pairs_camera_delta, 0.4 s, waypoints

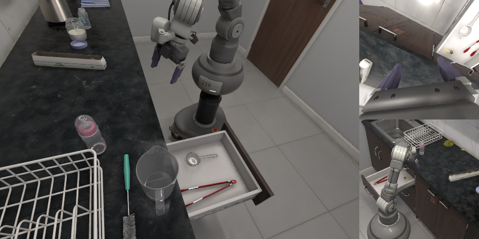R -58 -180 632, -37 60 71, 74 65 -17, 91. Camera 759, 8 -65 -76

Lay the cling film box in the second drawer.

position x=-123 y=-61 z=+9 rotation rx=-9.1 ry=+10.0 rz=+16.3
